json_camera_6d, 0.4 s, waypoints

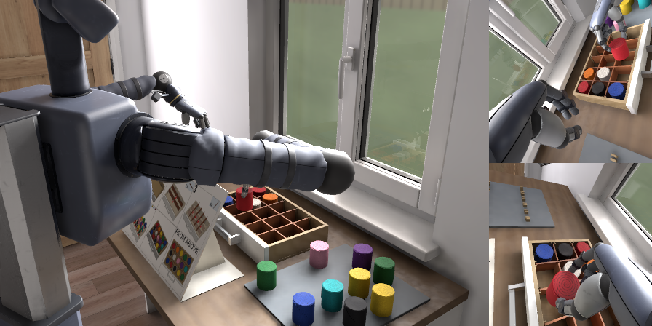R 2 78 1385, -24 88 40, 10 -39 92, 30, tips 15 16 124, 15 76 125, 7 45 63, -11 43 56, -22 42 51. L -162 -86 1562, 10 93 36, -97 1 24, 16, tips 15 -31 125, 24 -62 125, 7 -63 125, -10 -40 66, -21 -39 60. Camera 753, -2 -93 -38
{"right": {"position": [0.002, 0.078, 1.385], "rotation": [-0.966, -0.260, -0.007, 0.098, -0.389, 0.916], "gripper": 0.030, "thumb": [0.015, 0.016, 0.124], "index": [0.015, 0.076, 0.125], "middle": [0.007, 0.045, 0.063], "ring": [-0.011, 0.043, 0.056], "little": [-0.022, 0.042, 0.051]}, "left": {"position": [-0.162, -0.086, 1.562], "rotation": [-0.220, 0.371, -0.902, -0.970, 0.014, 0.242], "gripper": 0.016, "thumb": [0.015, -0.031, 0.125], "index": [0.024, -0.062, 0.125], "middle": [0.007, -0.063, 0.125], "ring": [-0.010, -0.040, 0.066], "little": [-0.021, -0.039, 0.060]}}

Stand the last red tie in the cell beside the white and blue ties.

{"right": {"position": [-0.027, 0.071, 1.436], "rotation": [-0.966, -0.259, -0.006, 0.100, -0.393, 0.914], "gripper": 0.014, "thumb": [0.015, 0.029, 0.122], "index": [0.016, 0.064, 0.123], "middle": [0.007, 0.045, 0.062], "ring": [-0.011, 0.043, 0.056], "little": [-0.021, 0.042, 0.051]}, "left": {"position": [-0.162, -0.086, 1.562], "rotation": [-0.219, 0.371, -0.902, -0.970, 0.015, 0.242], "gripper": 0.016, "thumb": [0.015, -0.032, 0.125], "index": [0.024, -0.062, 0.125], "middle": [0.007, -0.064, 0.125], "ring": [-0.010, -0.040, 0.066], "little": [-0.021, -0.039, 0.060]}}
